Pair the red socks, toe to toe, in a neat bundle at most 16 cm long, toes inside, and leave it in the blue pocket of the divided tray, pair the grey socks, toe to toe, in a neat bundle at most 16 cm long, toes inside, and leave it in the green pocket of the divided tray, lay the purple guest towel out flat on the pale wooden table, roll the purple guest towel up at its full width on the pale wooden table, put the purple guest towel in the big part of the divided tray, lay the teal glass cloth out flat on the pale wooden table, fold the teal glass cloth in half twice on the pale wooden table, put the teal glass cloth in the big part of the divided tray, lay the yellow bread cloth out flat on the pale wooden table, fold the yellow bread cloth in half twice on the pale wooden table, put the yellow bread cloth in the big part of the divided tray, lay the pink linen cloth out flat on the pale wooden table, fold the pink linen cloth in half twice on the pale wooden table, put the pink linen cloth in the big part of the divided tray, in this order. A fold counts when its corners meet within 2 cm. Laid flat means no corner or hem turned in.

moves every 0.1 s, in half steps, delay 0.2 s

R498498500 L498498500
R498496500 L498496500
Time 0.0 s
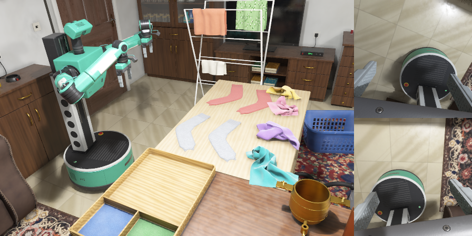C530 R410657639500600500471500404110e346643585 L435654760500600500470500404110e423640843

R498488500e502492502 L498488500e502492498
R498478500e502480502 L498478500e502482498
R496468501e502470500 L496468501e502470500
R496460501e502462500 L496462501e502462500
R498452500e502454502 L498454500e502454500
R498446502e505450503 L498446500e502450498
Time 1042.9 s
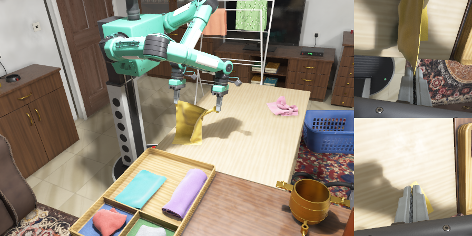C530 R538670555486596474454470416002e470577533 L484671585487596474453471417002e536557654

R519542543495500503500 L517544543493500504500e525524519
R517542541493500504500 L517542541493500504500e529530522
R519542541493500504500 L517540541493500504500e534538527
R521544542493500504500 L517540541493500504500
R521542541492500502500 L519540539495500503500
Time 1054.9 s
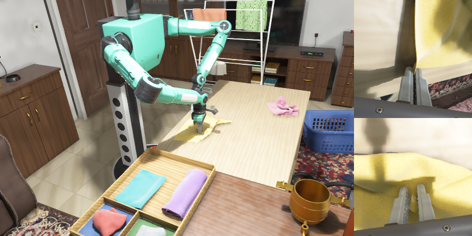C530 R515716579501600500468500405011e455619523 L506712627475585453459447426002e565604705

hold
R498502498498500500493
hold
hold
hold
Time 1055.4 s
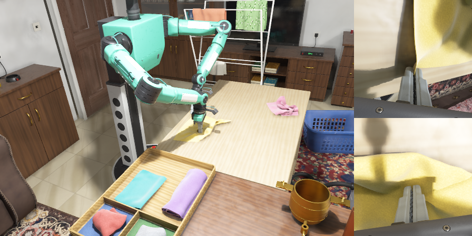C530 R515716579501600500468500405002e455619523 L506712627475585453459447426002e565604705

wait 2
R498490500500502500500
R500480498500504500500
R501470496502508500500
R501464494502512502500
R503462487500514500500
R508464482500514500500
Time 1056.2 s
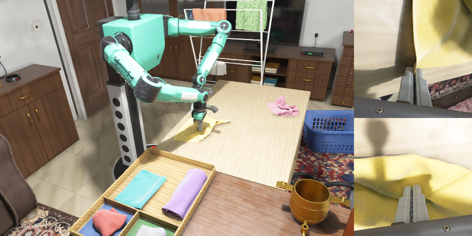C530 R516711578500600501463501407002e454616521 L506712627475585453459447426002e565604705

R511470477500516500500
R515472472500516500500
R515474466500516500500
R514476462500514500500
R511484467500512500500
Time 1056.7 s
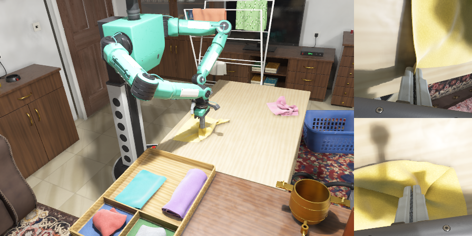C530 R519703572500600501450501413002e451612519 L506712627475585453459447426002e565604705

R511490473500510500500
hold
R501496496
hold
hold
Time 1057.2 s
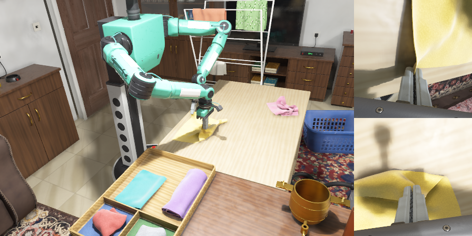C530 R521701566500600501445501417002e450611518 L506712627475585453459447426002e565604705

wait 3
R501500496503504503500
R505500487506510507500
R509500476510518510500
R512500471513522514500
R512502471514524516500
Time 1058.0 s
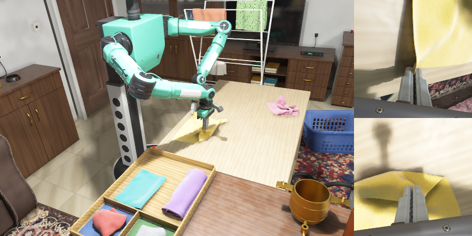C530 R522701564497600504441501419002e450612518 L506712627475585453459447426002e565604705

R513502473514524516500
R513500473514524516500
R511500473515524515500
R511504477515524515500
R510508478515524513500
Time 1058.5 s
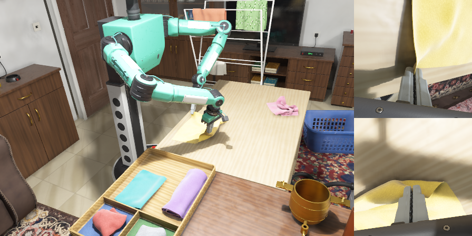C530 R526702556485597518425501434002e451615520 L506712627475585453459447426002e565604705

R510508478517524511500
R507514476519524510500
R505518476519524510500
R504520479519524510500
R503516485516520509500
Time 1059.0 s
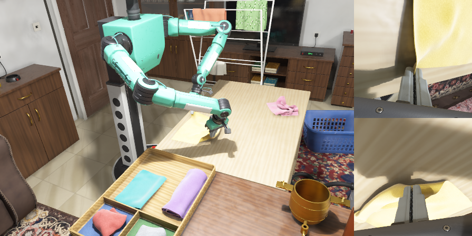C530 R528705550480591537412501452002e453621522 L506712627475585453459447426002e565604705

R500512490511514506500
R499504496
hold
hold
hold
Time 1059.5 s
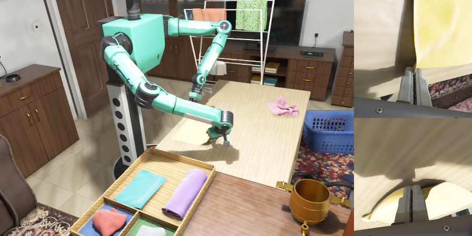C530 R529709546481585549407500463002e453625524 L506712627475585453459447426002e565604705

R500498500500502502500
R500500498502502502500
R499502496504502501500
R499504496506502501500
R501504496507502503500
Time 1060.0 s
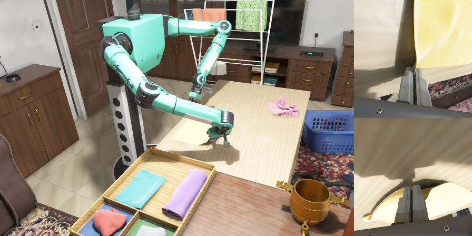C530 R529709546481584550407500464002e454626525 L506712627475585453459447426002e565604705

R501506496505502503500
R501504494505504503500
R499506494504504501500
R499506494504502501500
R499504496505502503500
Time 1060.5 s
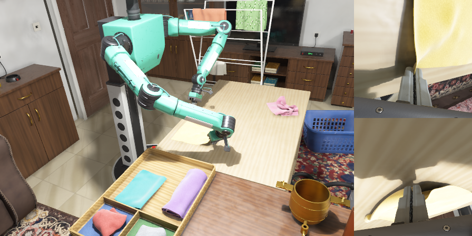C530 R530711544480581555406500467002e456628527 L506712627475585453459447426002e565604705

R501502496507502503500
hold
hold
hold
hold
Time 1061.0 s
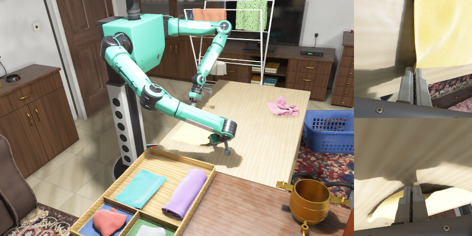C530 R530712543480578559405500467002e458630529 L506712627475585453459447426002e565604705

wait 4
R498496502500500500515
R500494498498500498525
R503488485493500497500
R504482472489500496504
R505472476484494493500
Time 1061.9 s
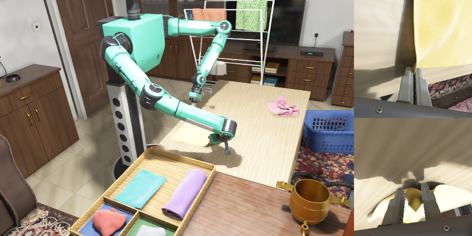C530 R530711541480580557405500467027e457629528 L506712627475585453459447426002e565604705

R501464485479488490500
R501450496477482489500e491450477
R499444504477480489504
R498442509477478489500
R495446513479476490503
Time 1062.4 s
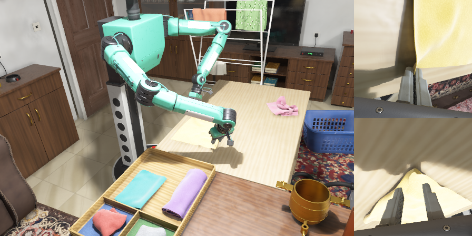C530 R531701538482590540410501457034e454618522 L506712627475585453459447426002e565604705

R498448521484474491500
R500452531488470490500
R505456544490468490500
R508458558492468491504
R513460571492468491500
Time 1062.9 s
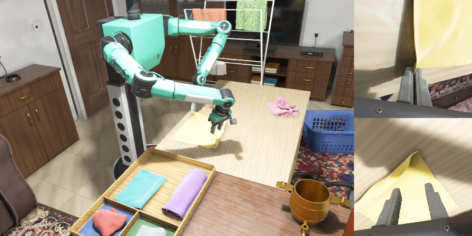C530 R532689544484596522423502436037e452609519 L506712627475585453459447426002e565604705

R517462580492470491500
R521466590492468491500e544476525
R520470592492470491503
R517476580492474493500
R513482561495482495500
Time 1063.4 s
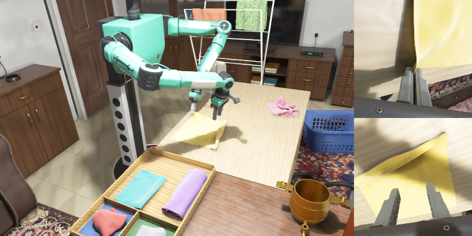C530 R537680565486599511444501417044e461603524 L506712627475585453459447426002e565604705

R507492531497490497500
hold
hold
hold
R503506512
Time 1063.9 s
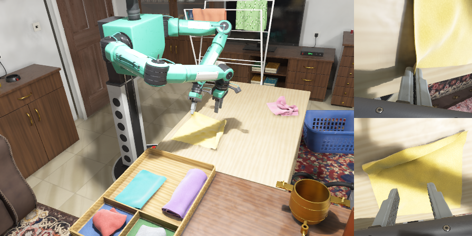C530 R539678572488599507452500412044e465601527 L506712627475585453459447426002e565604705

R507516525
R513528540
R516536546500500500503
R519540551
R519542551500500500495
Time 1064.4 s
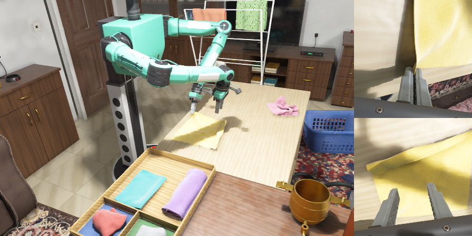C530 R542683579488599507452500412047e470605531 L506712627475585453459447426002e565604705

R520544553
R518544554
R518542554
R517538550
R513530540
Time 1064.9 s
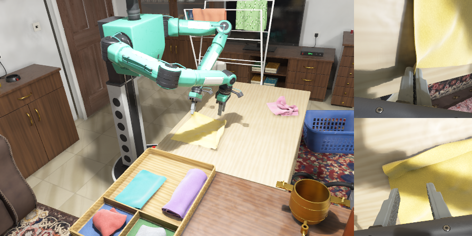C530 R547695593488599507452500412042e479613542 L506712627475585453459447426002e565604705

R508522529500502498503
R503510514
R499502504500500500496
hold
hold
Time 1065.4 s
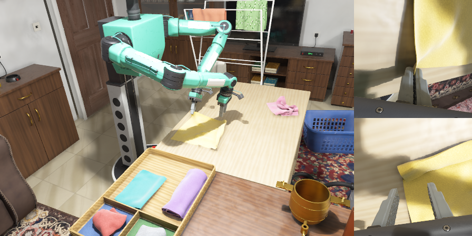C530 R549700599488599507451500413045e482616547 L506712627475585453459447426002e565604705

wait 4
R498498498
hold
hold
hold
R482508504499494496495
R468520505498488490485
R455534508495480487500
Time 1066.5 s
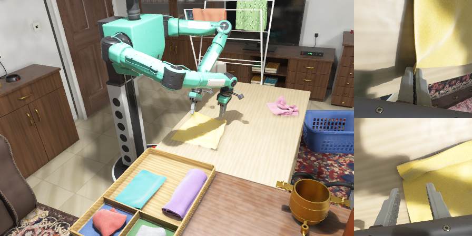C530 R548701599488599506453500412036e482616546 L506712627475585453459447426002e565604705

R453540508495476485494
R465540508495478485500
R480536504496482489500
R493530504497490495500
R496526501
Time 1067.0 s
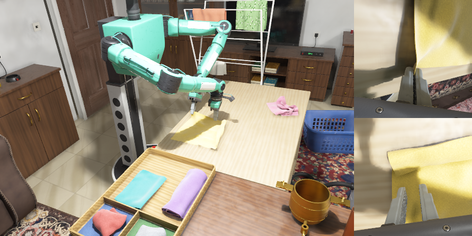C530 R540711601500600501469501405020e478619542 L506712627475585453459447426002e565604705

R498518500
R498512498
hold
R498500500
hold
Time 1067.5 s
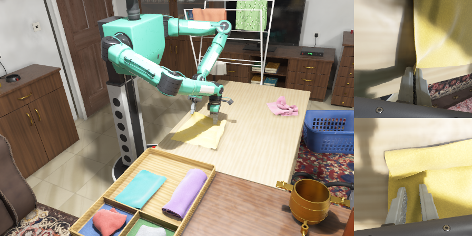C530 R540715601500600500471500404020e478622543 L506712627475585453459447426002e565604705

hold
R507500496
R515502495
R519502492
R519500492
R518498490
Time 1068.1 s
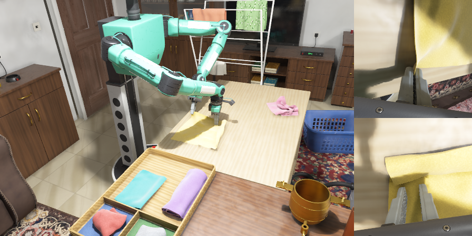C530 R542716600500600500471500404020e479622544 L506712627475585453459447426002e565604705

R518498490
R518498488
R516498488500498500500
R516498488
R516498490
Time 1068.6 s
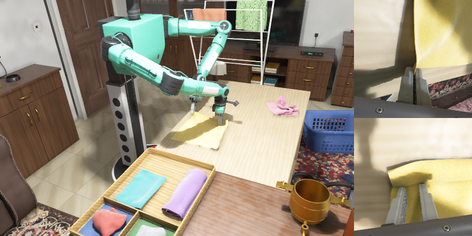C530 R547716597500600500471500404020e480622546 L506712627475585453459447426002e565604705

R516498490
R516498490
R518498488
R518498490
R518498490
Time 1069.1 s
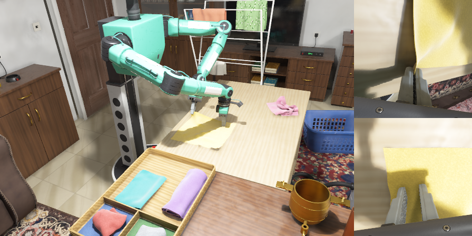C530 R552716594500600500472500404020e481623548 L506712627475585453459447426002e565604705

R518498488
R518498488
R516498490
R517498492
R516498490
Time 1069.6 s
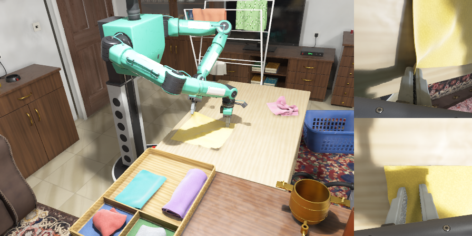C530 R558716591500600500472500404020e483623550 L506712627475585453459447426002e565604705

R516496490
R516496490
R516496490
R516496490
hold
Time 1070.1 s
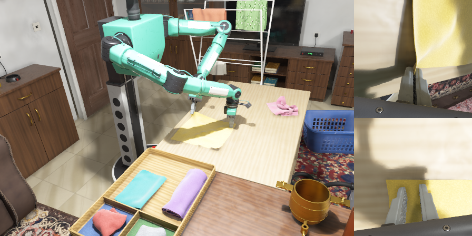C530 R562716589500600500472500404020e484624553 L506712627475585453459447426002e565604705

hold
R498498500
hold
R498496500 L498498500500500500515
R498490500 L498500502500500500511
R500482500500502498505 L499500506502500500516
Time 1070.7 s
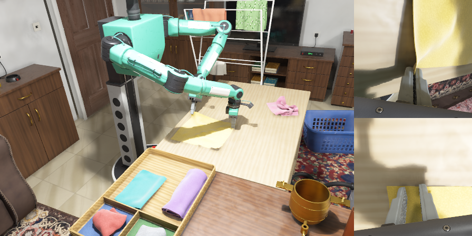C530 R564716588500600500472500404020e485624554 L506712627475585453459447426007e565604705

R498472500500504498500 L506496517505500497500e500488502
R496462499500506500507 L510488527511500494515e503472503
R492452493500508500500 L507472525516500490500e501454487
R489448486500510500507 L499454515522500489505
R482444471500510500500e487464468 L494430501526500486500e495430458
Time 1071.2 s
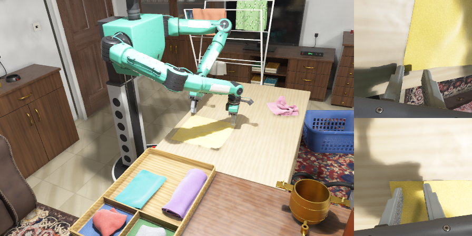C530 R564708588501600500468500405031e484619551 L508710631478589459457453423028e565599706

R473442459500508500504 L490416492528500486505e494442471
R469448460500508502500 L485424487526500488500e493458469
R468456466501508504503 L483442479523502491504e490466453
R473460467503508503500 L480458465522502495500e485470438
R472462465503508503504 L478466454520500498505e477472423
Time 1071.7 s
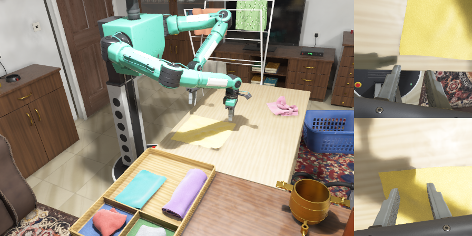C530 R558695579500600500460500408045e478610540 L506692629488597480453476415042e564585696

R472464463501506504500 L470470437518500498500e471476410
R472462465501506506503 L467470421518502496505
R473468467503506505500 L460476410518502496500
R474472467503508503500 L457480405518500498500
R478482474501506504500 L462486418514500499500e455514414
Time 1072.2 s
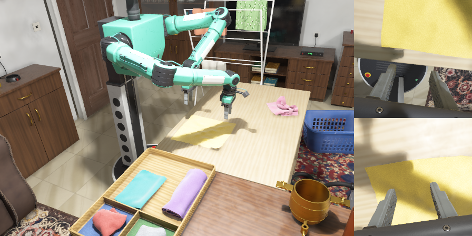C530 R551686570496600502455501411052e471605532 L499685612491599497452492413052e555580673

R485486485 L471492439510500500500e464512436
R493492495500502502500 L485496468
R498494502500502500505 L494498493500500500505
hold
R499498504500500500497
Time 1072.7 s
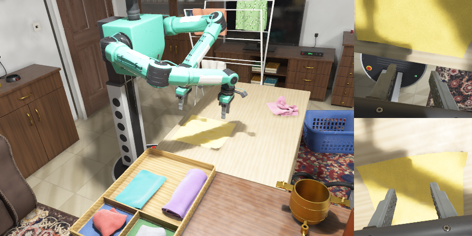C530 R548683566495600504452501413057e468604529 L493683598491599505452500412056e548582659

L500498502500500500497
hold
hold
hold
hold
hold
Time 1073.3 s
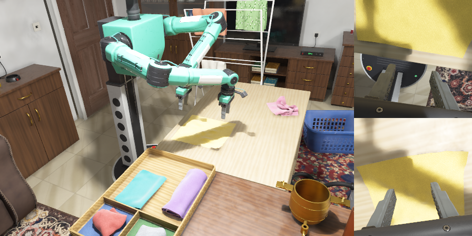C530 R548683566495600504451501413054e468604529 L493683598491599505452500412054e548582659

R501498504
hold
L499498504
R499498504
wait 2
R492502490498506500496
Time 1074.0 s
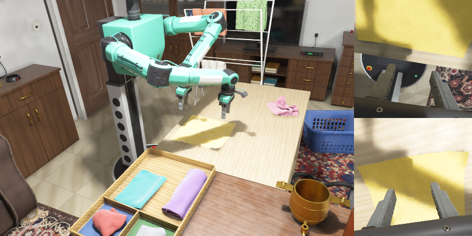C530 R548683566495600504452501413054e468604529 L493683598491599505452500412054e548582659

R483506477498514500488
R469512462498524498500
R463518453498532498492
R461522449498534498500
R463524453498534498493
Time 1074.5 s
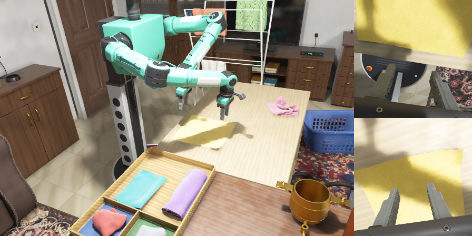C530 R544685560496600503441500419034e462604525 L493683598491599505452500412054e548582659

R468528456498534498500e472506482
R475532460498536498492e477508487
R478530466496536499500e479514490
R480530472496534499492e480518492
R483532477497534497500e487516495
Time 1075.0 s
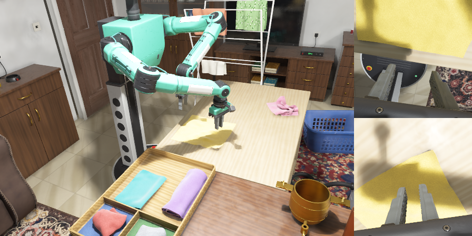C530 R536693548498600502419499442019e454607519 L493683598491599505452500412054e548582659

R486534483497534497497e491518498
R489534488498530498500
R494534493498524500500
R497540497498514500500
R502540498
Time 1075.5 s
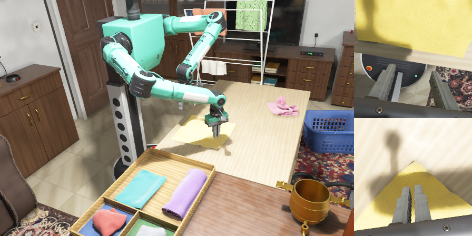C530 R532702543499600500405499467006e451611519 L493683598491599505452500412054e548582659

R502534498
R502524500
R500512502
hold
hold
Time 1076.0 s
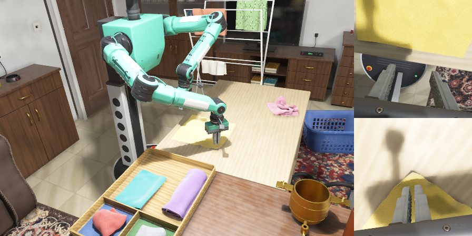C530 R532711542499600500404499471006e452615520 L493683598491599505452500412054e548582659

hold
R500500498
R499504496
R499506494500502498500
R499506494
R499506494
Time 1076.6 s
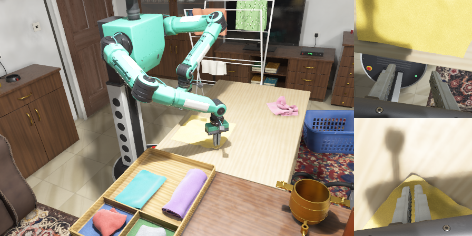C530 R532712541499600500404499471006e452616520 L493683598491599505452500412054e548582659

R499506494
R499506496
R499506496
R500508498
R500508500
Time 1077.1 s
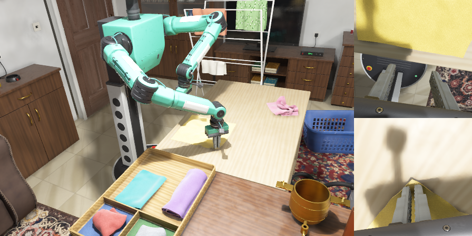C530 R532715539500600500404500472006e452617521 L493683598491599505452500412054e548582659

R500508500
R500506500
hold
R498498502
hold
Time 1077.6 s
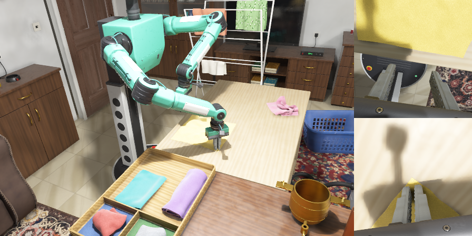C530 R533716538500600500404500472006e452618521 L493683598491599505452500412054e548582659

hold
hold
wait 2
R499484504
R499470506502500500504
R503454505
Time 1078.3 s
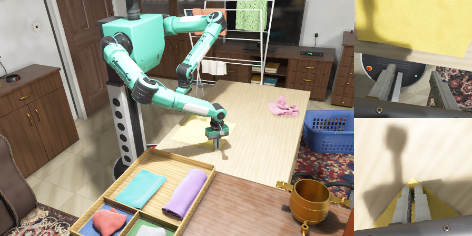C530 R532716538500600500404500472006e452618521 L493683598491599505452500412054e548582659

R505450505500498500507
R508452509500486500500
R509460514502474502506
R510462518505468503500
R511464522505466503507
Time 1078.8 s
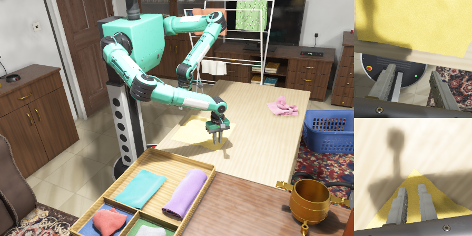C530 R534706540500600501406501466023e451613519 L493683598491599505452500412054e548582659

R514466528503466503500
R515468532503466503507
R519470539503466503500
R522474546505468503507
R527476551503468503500
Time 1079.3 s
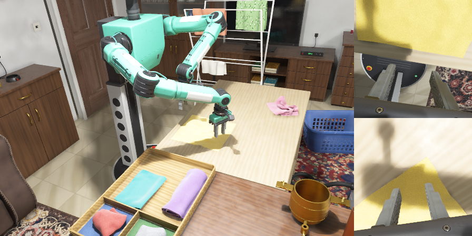C530 R538697546497600504420500439037e456610521 L493683598491599505452500412054e548582659

R528480555503468503506
R529486559503466503500
R527490558504468501504
R523494548502474502500
R516494537502482502500
